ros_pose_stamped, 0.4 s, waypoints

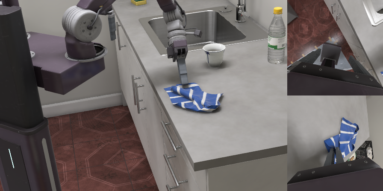R 280 -441 24, -50 -41 -76, -59 -48 65, 9. L 344 -23 128, 0 0 -100, 0 -100 0, 110. Camera -1067 -1239 787, 72 53 -46, 55 -83 -9
right_pose: {position: {x: 0.2800, y: -0.4410, z: 0.0242}, orientation: {x: 0.849, y: -0.400, z: -0.146, w: 0.312}}
right_gripper: {position: 0.0085}
left_pose: {position: {x: 0.3441, y: -0.0233, z: 0.1276}, orientation: {x: -1.000, y: 0.000, z: 0.001, w: 0.001}}
left_gripper: {position: 0.1100}

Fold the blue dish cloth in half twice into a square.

right_pose: {position: {x: 0.2843, y: -0.4375, z: 0.0373}, orientation: {x: 0.850, y: -0.401, z: -0.145, w: 0.310}}
right_gripper: {position: 0.0151}
left_pose: {position: {x: 0.3439, y: -0.0236, z: 0.1276}, orientation: {x: -1.000, y: 0.000, z: 0.001, w: 0.001}}
